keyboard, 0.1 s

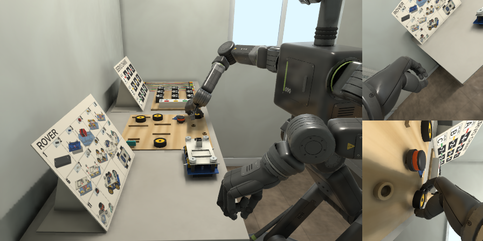R 84 526 1391, 40 71 58, -82 -1 57, 52, tips 15 13 124, 23 80 125, 6 80 125, -10 40 66, -21 39 60. L 124 399 461, 0 100 0, 97 0 -23, 5, tips 15 -37 124, 24 -56 125, 6 -57 125, -10 -40 66, -22 -39 60. Base. Camera 551, 0 38 93, 100 0 0

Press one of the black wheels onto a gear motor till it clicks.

R> x19 thumb 1 13 -5 index 0 -7 -2 middle 0 -7 -2 ring 0 0 -1 little 0 0 -1
